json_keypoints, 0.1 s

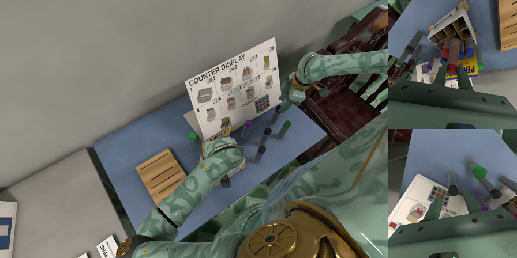R 379 -265 138, 13 13 -98, -71 71 0, 50. L 341 63 180, 36 -35 -86, 70 71 1, 24. Base. Camera 103 323 893, 43 -27 -86, -56 -83 -2
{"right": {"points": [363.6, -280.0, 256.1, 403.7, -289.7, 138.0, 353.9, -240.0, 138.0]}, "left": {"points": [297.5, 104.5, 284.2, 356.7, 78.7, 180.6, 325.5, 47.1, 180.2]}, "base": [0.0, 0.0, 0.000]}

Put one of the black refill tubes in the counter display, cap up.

{"right": {"points": [360.8, -280.0, 238.8, 400.8, -289.7, 120.7, 350.9, -240.0, 120.7]}, "left": {"points": [298.5, 105.1, 268.7, 348.4, 70.1, 164.8, 334.3, 55.8, 164.8]}, "base": [0.2, -0.1, 0.000]}
